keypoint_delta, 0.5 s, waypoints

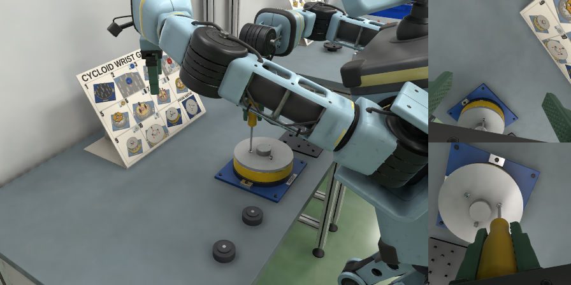R 102 501 908, 0 100 1, -100 0 1, 27. L -146 387 890, 0 100 0, -7 0 100, 110. Base. Camera 688, 0 54 84, 100 0 0

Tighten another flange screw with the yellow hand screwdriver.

R498496500474499508531499490 L500500500 B500500500
